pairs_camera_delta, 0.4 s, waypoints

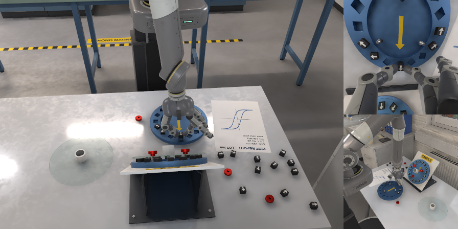R 34 68 1113, 9 75 65, 100 -9 -3, 13, tips 0 -19 175, 30 99 175, 0 17 178, -30 109 170. Base. Camera 1600, 1 -73 -69

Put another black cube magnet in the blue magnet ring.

position x=-1 y=+2 z=+4 grip=-13 thumb thumb_x=+0 thumb_y=+9 thumb_z=-3 index index_x=+0 index_y=+1 index_z=+0 middle middle_x=+0 middle_y=-14 middle_z=-6 ring ring_x=+0 ring_y=+1 ring_z=-1 | base forward=+0 left=+0 turn_left=+0.0
